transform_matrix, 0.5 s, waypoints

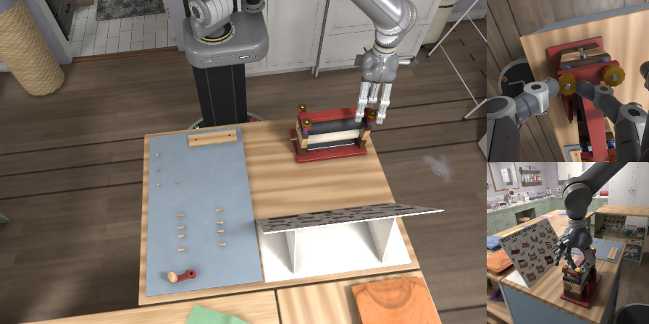R 424 440 202, 0 0 -100, 97 -26 0, 20, tips 0 -23 175, 30 95 176, 0 20 177, -30 94 176. Base. Camera 1158 -5 1055, -54 4 -84, 13 99 -4
matrix: 0.258 0.966 -0.002 0.424 0.966 -0.258 -0.005 0.440 -0.005 -0.001 -1.000 0.202; gripper: 0.020; thumb: 0.000 -0.023 0.175; index: 0.030 0.095 0.176; middle: 0.000 0.020 0.177; ring: -0.030 0.094 0.176
base: 0.000 0.000 0.000

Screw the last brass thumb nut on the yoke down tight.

matrix: 0.959 0.282 -0.006 0.425 0.282 -0.959 0.002 0.440 -0.005 -0.003 -1.000 0.202; gripper: 0.006; thumb: 0.000 -0.009 0.170; index: 0.030 0.094 0.176; middle: 0.000 -0.001 0.168
base: 0.000 0.000 0.001
